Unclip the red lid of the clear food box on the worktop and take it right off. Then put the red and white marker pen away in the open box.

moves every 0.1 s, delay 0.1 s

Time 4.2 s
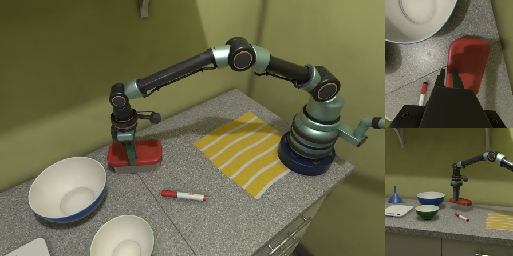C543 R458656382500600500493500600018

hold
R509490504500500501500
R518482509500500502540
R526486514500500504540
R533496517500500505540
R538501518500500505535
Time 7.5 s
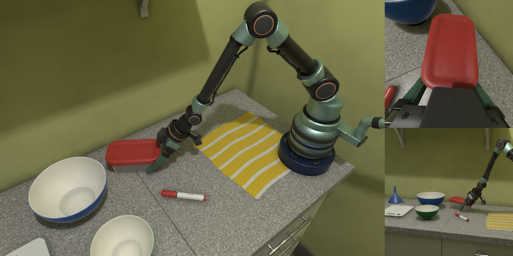C543 R467670394443582496493500600078

R502501499500500492500
hold
R500500500500500499500
hold
hold
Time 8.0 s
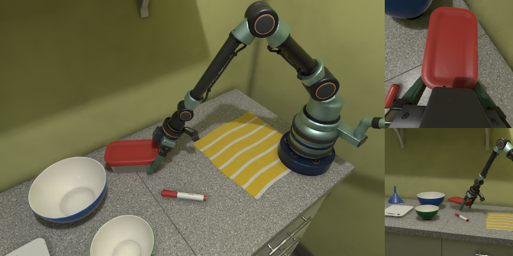C543 R467670393450587497493500600080

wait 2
R513494501500500496500
R526487502501500492500
R532474502501500483500
R530464502502500476500
R513458497502500474500
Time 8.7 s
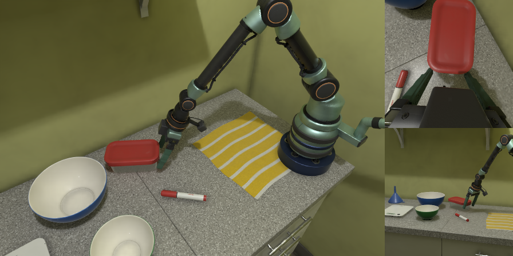C543 R479660394470595498493500600080

R494460493501500476460
R478472487501500483460
R467489483501500491460
R460501480500500495500
R462504482500499497482
